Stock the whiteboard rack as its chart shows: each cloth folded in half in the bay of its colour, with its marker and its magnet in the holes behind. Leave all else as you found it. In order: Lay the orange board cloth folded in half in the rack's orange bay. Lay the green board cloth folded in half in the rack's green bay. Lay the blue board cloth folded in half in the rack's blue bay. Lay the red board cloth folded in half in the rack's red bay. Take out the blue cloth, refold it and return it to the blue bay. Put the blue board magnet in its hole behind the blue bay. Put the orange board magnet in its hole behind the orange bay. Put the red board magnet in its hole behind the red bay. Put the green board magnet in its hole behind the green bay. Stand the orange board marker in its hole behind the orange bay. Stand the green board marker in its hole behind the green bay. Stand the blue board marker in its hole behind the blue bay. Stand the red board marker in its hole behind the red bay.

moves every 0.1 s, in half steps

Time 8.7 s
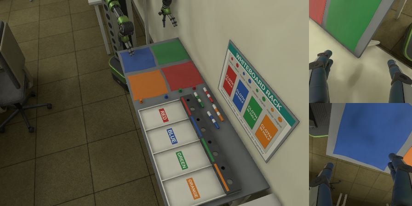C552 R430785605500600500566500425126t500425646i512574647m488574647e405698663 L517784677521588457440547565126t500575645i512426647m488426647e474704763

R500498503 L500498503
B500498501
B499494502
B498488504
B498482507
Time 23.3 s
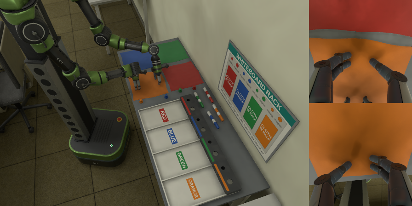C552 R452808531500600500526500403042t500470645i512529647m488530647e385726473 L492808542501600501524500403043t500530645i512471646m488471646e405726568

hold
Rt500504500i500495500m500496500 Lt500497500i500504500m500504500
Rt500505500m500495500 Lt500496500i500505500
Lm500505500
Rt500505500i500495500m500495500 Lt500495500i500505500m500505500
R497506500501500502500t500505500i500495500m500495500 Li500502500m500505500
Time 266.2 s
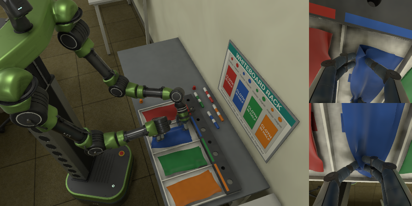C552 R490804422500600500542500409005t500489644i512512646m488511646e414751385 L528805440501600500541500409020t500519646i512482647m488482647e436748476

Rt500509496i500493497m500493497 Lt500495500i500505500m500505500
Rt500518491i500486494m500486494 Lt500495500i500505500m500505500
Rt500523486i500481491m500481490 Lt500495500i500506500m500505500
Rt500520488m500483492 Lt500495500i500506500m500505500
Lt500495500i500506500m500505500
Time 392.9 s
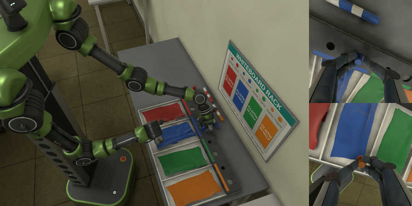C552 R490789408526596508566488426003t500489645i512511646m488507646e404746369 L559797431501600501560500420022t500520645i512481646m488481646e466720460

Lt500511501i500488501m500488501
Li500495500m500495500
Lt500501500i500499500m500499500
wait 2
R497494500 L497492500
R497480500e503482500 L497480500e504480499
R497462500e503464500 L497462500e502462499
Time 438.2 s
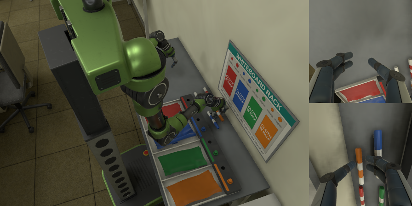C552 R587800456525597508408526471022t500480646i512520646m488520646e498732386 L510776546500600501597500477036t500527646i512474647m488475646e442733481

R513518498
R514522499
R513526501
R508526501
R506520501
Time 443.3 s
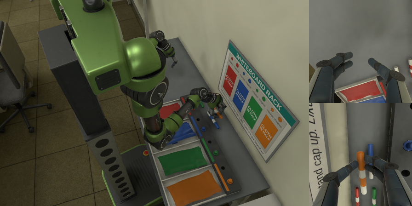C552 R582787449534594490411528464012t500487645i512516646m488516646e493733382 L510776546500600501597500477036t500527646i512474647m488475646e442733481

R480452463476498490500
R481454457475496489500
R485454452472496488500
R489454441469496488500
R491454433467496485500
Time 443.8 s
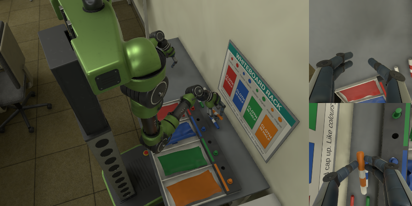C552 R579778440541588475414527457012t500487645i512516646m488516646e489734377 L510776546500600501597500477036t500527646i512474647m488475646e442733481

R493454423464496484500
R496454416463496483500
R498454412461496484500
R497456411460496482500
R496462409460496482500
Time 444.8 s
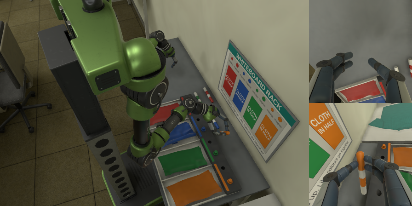C552 R578764404561551439423518438012t500486645i512515646m488516646e475732361 L510776546500600501597500477036t500527646i512474647m488475646e442733481

R491502427465496486500
R493506429467496485500
R490512428467496485500
R488514429467496485500
R488518432467496485500
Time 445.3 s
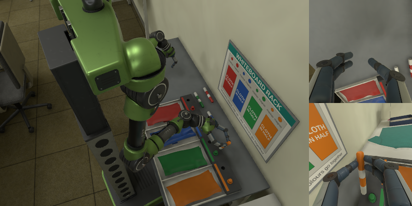C552 R577765388567526431427510432012t500486645i512515646m488515646e468730356 L510776546500600501597500477036t500527646i512474647m488475646e442733481

R488520437468496486500
R491522440471496487500
R490522445475496489500
R490522453477496489500
R492522461481496491500
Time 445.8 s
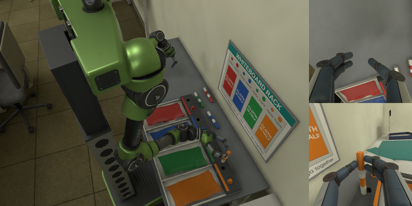C552 R575769376571506430429502429012t500486645i512515646m488515646e462729355 L510776546500600501597500477036t500527646i512474647m488475646e442733481

R493518470485498493500
R496512481
R497506490494500499500
R498502494497500500500
hold
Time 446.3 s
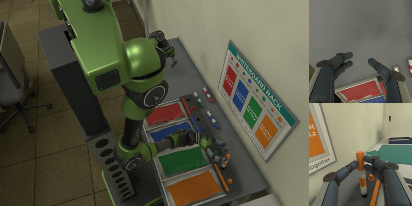C552 R575771373571501430430499429012t500486645i512515646m488515646e461728357 L510776546500600501597500477036t500527646i512474647m488475646e442733481

hold
hold
R499502496
R501506494
R501512494
R499516496
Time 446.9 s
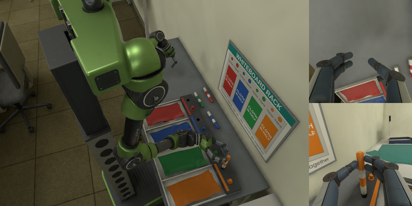C552 R575772372571501430430500429012t500486645i512515646m488515646e461729357 L510776546500600501597500477036t500527646i512474647m488475646e442733481

R499514496
R498510497
hold
hold
R499500498
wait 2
R498502501
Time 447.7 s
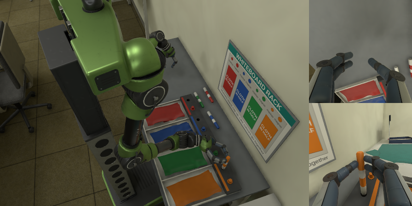C552 R575774372571501430430500429012t500486645i512515646m488515646e462729358 L510776546500600501597500477036t500527646i512474647m488475646e442733481

R498504501
R498508501
R499510498
R499512498
R499512498
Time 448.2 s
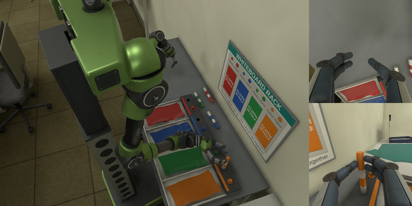C552 R575776372571500430430500429012t500486645i512515646m488515646e463729358 L510776546500600501597500477036t500527646i512474647m488475646e442733481

R499510498
hold
hold
hold
hold
R497504500
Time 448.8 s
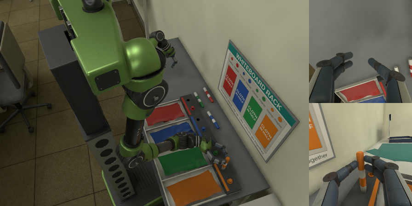C552 R575777372571501430430500429012t500486645i512515646m488515646e463730359 L510776546500600501597500477036t500527646i512474647m488475646e442733481

R497510500
R498516501
R500518500
R499520498
R498520497
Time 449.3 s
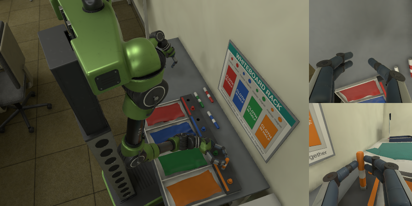C552 R575781372571500430430500429012t500486645i512515646m488515646e465730360 L510776546500600501597500477036t500527646i512474647m488475646e442733481

R498516497
R499512498
hold
hold
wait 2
R497502500
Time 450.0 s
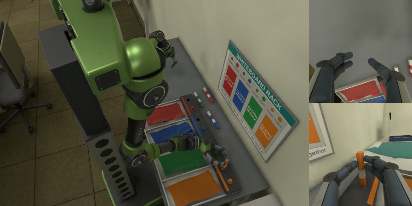C552 R575783372571500430430500429012t500486645i512515646m488515646e466730361 L510776546500600501597500477036t500527646i512474647m488475646e442733481

R497506500
R499506498
R499506498
hold
hold
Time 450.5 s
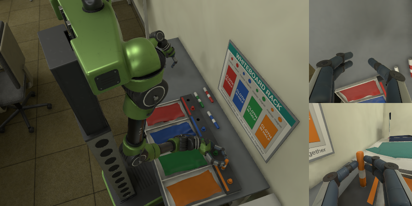C552 R575784373571500430430500429012t500486645i512515646m488515646e467731361 L510776546500600501597500477036t500527646i512474647m488475646e442733481

hold
Rt500504498i500495498m500495498
Rt500501500i500499500m500499500
Rt500499500i500502500m500502500
Rt500498500i500503500m500503500
Rt500496500i500504500m500504500
Rt500491500i500507500m500507500
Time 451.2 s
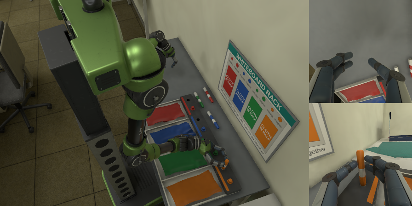C552 R575785372571501430430500429017t500484646i512518646m488518646e467731361 L510776546500600501597500477036t500527646i512474647m488475646e442733481

Ri500505500m500505500
Rm500503500
hold
hold
hold
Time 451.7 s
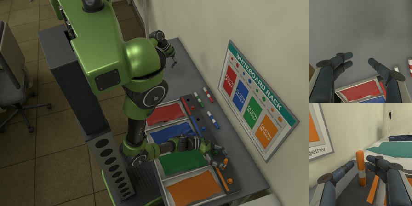C552 R575784372571501430430500429029t500476646i512523646m488523646e467731361 L510776546500600501597500477036t500527646i512474647m488475646e442733481

hold
hold
hold
hold
R496498501
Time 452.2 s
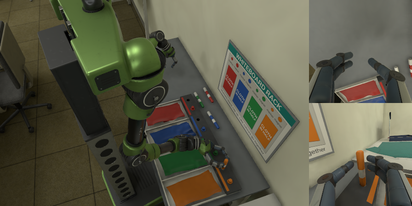C552 R575784372571501430430500429029t500476646i512523646m488523646e467731361 L510776546500600501597500477036t500527646i512474647m488475646e442733481

R491498504
R484494509503500500500
R478492514504502502500
R475490523505502504500
R476488532506504505500
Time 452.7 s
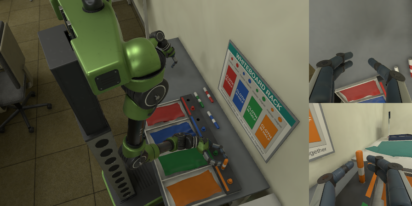C552 R573784374571502430430500429029t500476646i512523646m488523646e466730358 L510776546500600501597500477036t500527646i512474647m488475646e442733481

R479486543510504507500
R485484551513506511500
R486482559517508513500
R488480568519508516500
R488480575523510518500
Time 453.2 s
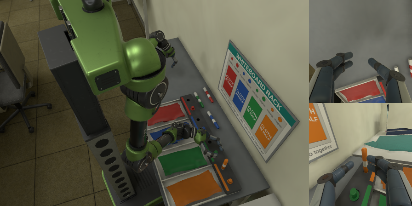C552 R569781386567514427426501432029t500476646i512523646m488523646e471731355 L510776546500600501597500477036t500527646i512474647m488475646e442733481

R492480580525510521500
R492482585528512522500
R495482588528512522500
R496486587528512522500
R498488586528512522500
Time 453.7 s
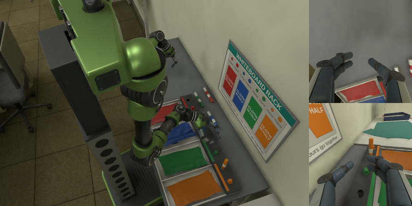C552 R567778403558538427421502439029t500476646i512523646m488523646e479733362 L510776546500600501597500477036t500527646i512474647m488475646e442733481

R501492586529512523500
R500496589529512523500
R500498592529512523500
R499500594529514523500
R500502599529514523500
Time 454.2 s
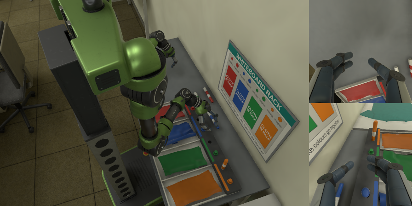C552 R567778422543560433416501446029t500476646i512523646m488523646e487734375 L510776546500600501597500477036t500527646i512474647m488475646e442733481

R501504600529514523500
R501504600530512525500
R501504600532512524500
R500506599532512524500
R499508597532514524500
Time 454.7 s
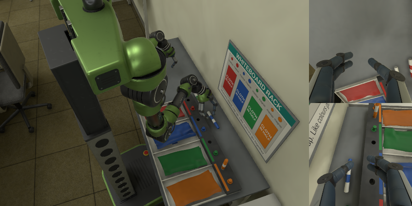C552 R567779444525579445411496454029t500476646i512523646m488523646e495732391 L510776546500600501597500477036t500527646i512474647m488475646e442733481

R498508593530514525500
R500510589530514525500
R501512583532512524500
R502516580532512524500
R502522580532514524500 L500498497
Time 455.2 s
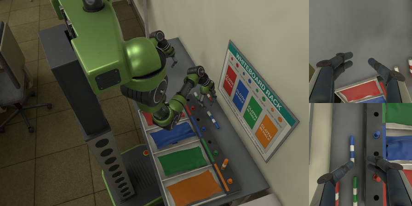C552 R566782463506592462408490461029t500476646i512523646m488523646e503727403 L510776546500600501597500477036t500527646i512474647m488475646e442733481

R503528579533514525500
R504534576533514525500
R503538572532514524500
R500540562528512522500
R500540552525510517500
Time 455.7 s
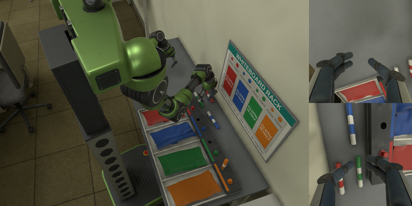C552 R566789479488597481407482467029t500476646i512523646m488523646e511722412 L510776546500600501597500477036t500527646i512474647m488475646e442733481

R499538536518508511500
R495536521513504508500
R493530510508502504500
R491526501505502504500
R493520498
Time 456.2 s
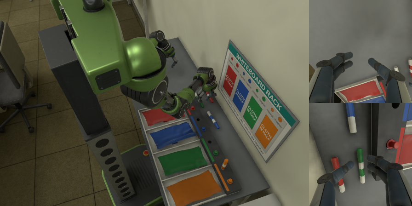C552 R566797486479598492408478469029t500476646i512523646m488523646e513720414 L510776546500600501597500477036t500527646i512474647m488475646e442733481

R495514496
hold
R498502497
R498500497
hold
hold
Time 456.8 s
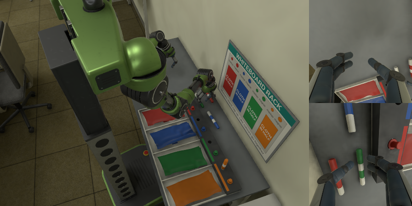C552 R565799485479597493408478469029t500476646i512523646m488523646e513720414 L510776546500600501597500477036t500527646i512474647m488475646e442733481

R499504496t500504500i500497500m500497500
R498512494t500503499i500498500m500498500
R498522494t500503500i500497500m500497500
R498526494502498499500t500503499
R496528495t500507498i500495499m500495499
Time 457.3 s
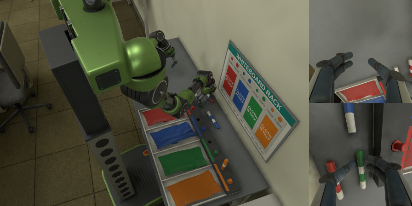C552 R565802485479597493408478469023t500479645i512520646m488520646e513720414 L510776546500600501597500477036t500527646i512474647m488475646e442733481

R496526495t500502500i500499500m500499500
R495522496500500500500t500498501
R496516498
R496508498
hold
hold
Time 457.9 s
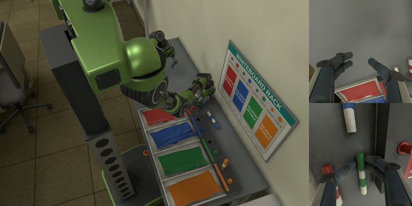C552 R564807485479598493408478469021t500480645i512519646m488519646e514720415 L510776546500600501597500477036t500527646i512474647m488475646e442733481

Rt500504500i500496500m500496500
R499502498
Rt500504500i500496500m500496500
Rt500504500i500496500m500501500
R498502497t500501500i500499500m500499500
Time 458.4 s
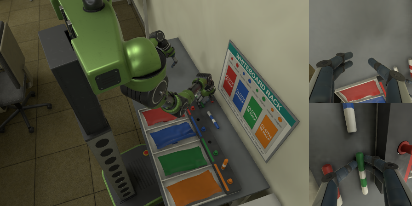C552 R564807485479598493408478469015t500484645i512515647m488517647e514719415 L510776546500600501597500477036t500527646i512474647m488475646e442733481

Rt500504499i500497499m500496499
Rt500507497i500494498m500492498
Rt500509496i500492497m500491497
hold
Rt500509497i500491497m500491497
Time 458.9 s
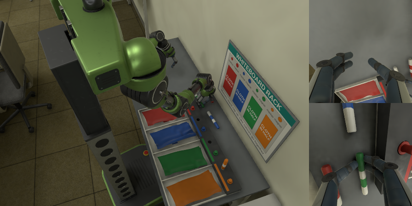C552 R564807485479598493408478469012t500486644i512515646m488516646e514719415 L510776546500600501597500477036t500527646i512474647m488475646e442733481

hold
Rt500508497
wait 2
R500498497
R502494499
R504486499
R507478500
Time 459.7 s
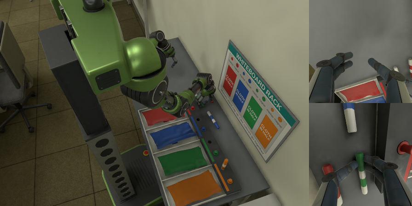C552 R565806485479598493408478468012t500486644i512514646m488515646e514719415 L510776546500600501597500477036t500527646i512474647m488475646e442733481

R507470500
R503466498
R502462496499500498500
R500460493496498495500
R496456488493496490500
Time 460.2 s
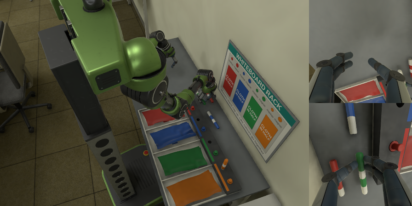C552 R566800485480598492408479468012t500485644i512514646m488515646e513721414 L510776546500600501597500477036t500527646i512474647m488475646e442733481

R493454480489494485500
R491450474486492481500
R491450467482490479500
R491448464480488475500
R490450463478486474500
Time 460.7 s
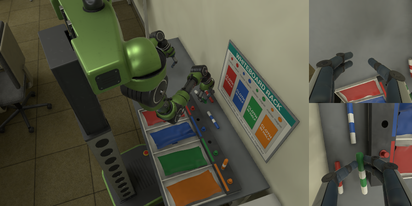C552 R565790479494598482407488465012t500485644i512514646m488515646e507724409 L510776546500600501597500477036t500527646i512474647m488475646e442733481

R489452461480486473500
R488454459480486473500
R490454455480486473500
R490454455479486471500
R494454450480486470500
